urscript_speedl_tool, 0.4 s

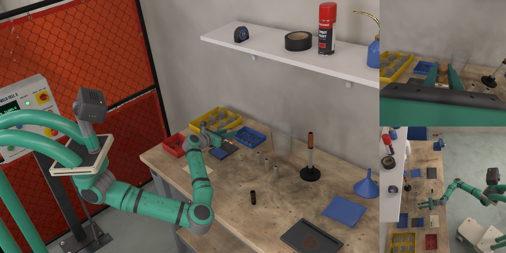R 43 1074 1580, 73 28 62, 65 0 -76, 29. Camera 1280, -9 54 84, 99 16 0

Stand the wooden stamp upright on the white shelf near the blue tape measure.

speedl(in_tool([0.226, -0.074, -0.044, 0.02, 0.02, -0.02]), a=5)
rq_move(254)
